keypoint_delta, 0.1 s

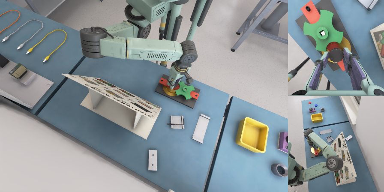R 181 700 390, 0 100 0, -85 0 -53, 42. Base. Camera 776, 2 92 40, 100 -2 0

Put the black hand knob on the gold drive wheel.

R500504500489499499508499504
